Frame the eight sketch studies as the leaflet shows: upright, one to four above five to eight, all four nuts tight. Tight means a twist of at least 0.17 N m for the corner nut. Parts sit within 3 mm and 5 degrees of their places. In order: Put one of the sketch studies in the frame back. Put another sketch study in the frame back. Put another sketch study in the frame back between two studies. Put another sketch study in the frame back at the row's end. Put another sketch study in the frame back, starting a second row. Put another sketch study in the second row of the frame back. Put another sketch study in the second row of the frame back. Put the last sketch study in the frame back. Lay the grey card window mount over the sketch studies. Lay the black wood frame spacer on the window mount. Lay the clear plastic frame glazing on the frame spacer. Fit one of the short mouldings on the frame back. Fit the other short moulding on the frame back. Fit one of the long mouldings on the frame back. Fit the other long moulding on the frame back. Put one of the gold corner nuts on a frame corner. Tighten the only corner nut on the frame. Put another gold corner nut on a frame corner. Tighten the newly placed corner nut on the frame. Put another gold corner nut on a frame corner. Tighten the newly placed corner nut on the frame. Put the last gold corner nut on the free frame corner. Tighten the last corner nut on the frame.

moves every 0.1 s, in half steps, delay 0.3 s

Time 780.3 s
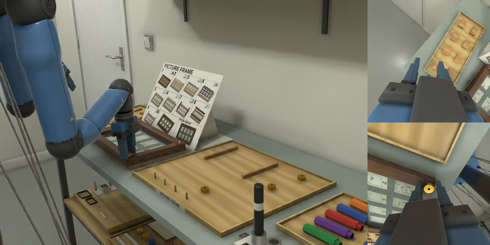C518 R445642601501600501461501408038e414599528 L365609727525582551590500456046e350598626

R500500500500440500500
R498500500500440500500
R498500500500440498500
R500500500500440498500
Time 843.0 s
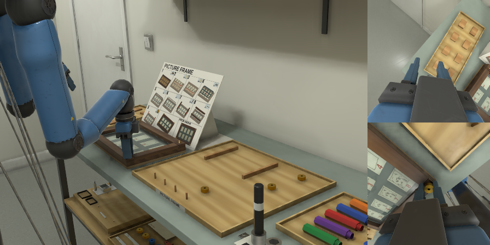C518 R445643601500600501493501400024e414599528 L365609727525582551590500456046e350598626

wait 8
R500500500500500500462
hold
hold
hold
R500498500
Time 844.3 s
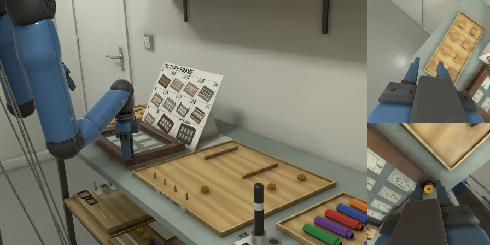C518 R445643601500600501493501400038e414599528 L365609727525582551590500456046e350598626

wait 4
R500498500500504500500
R500498500500506500500
R500498500500508500500
R500498498500508500500
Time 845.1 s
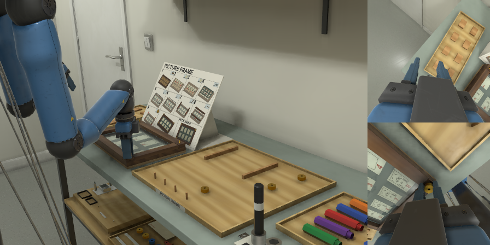C518 R445643601500600501493501400024e414599528 L365609727525582551590500456046e350598626

R500498498500508500500
hold
R500498498500504500500
R498498500500504500500
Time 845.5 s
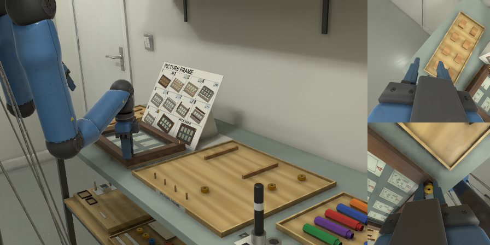C518 R445643601500600501488501401024e414599528 L365609727525582551590500456046e350598626

R498498500500504500500
hold
R498498498500504500500
hold
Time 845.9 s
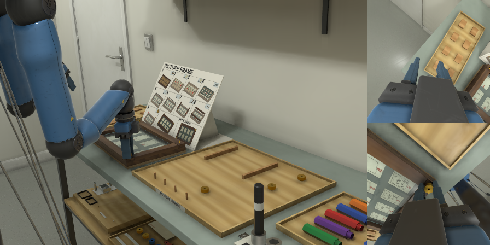C518 R445643601500600500485500401024e414599528 L365609727525582551590500456046e350598626

R498498500500504500500
hold
R498498500500504500500
hold
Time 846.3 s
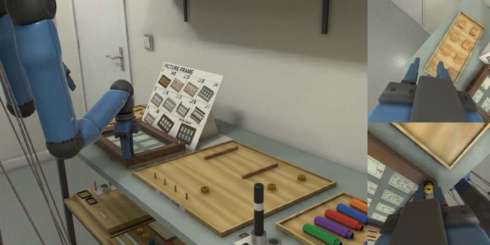C518 R445643601500600500483500401024e414599528 L365609727524582551590500456046e350598626

R500498500500506502500
R500498498500508502500
R500498498502510500500
R500498498500510500500
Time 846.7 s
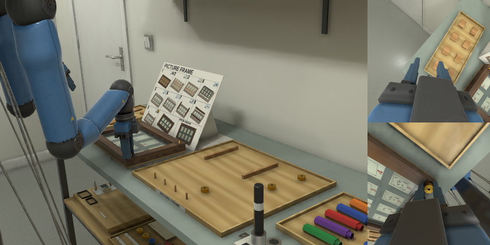C518 R445643601500600500481500402024e414599528 L365609727524582551590500456046e350598626

R500500500500508500500
R500500500500508500500
R500500500500510500500
R500500500500510500500
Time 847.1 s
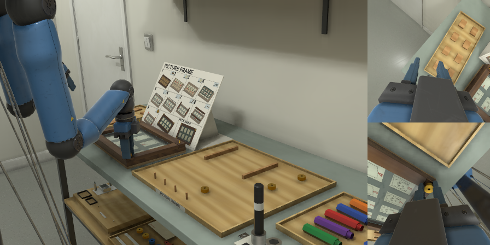C518 R445643601500600500476500403024e414599528 L365609727525582551590500456046e350598626

R500500500500508500500
R500498500500508500500
R500498500500510500500
R500498500500510500500
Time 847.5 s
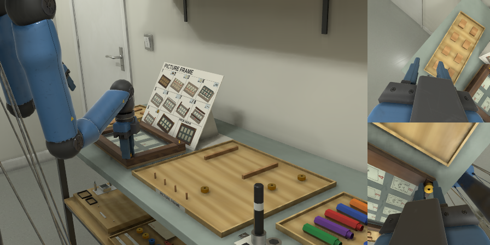C518 R445643601500600500470500405024e414599528 L365609727525582551590500456046e350598626

R500498500500508500500
R500498500500508500500
R500498500500510500500
R500498500500510500500
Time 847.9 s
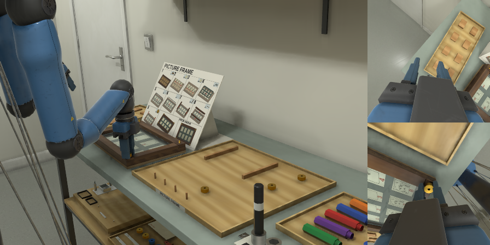C518 R445643601500600500464500407024e414599528 L365609727525582551590500456046e350598626

R500498500500508500500
R500498500500510500500
R500498500500510500500
R500498500500508500500
